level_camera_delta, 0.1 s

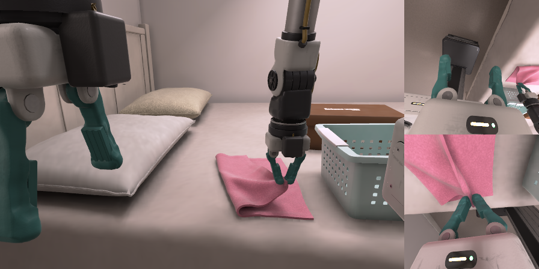R 156 239 465, 0 100 1, 100 0 -3, 3. L -90 74 153, 0 100 0, 19 0 98, 72. Camera 312, -1 29 96, 100 4 0

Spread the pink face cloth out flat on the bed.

R508522477499500500497 L500500500500500500500
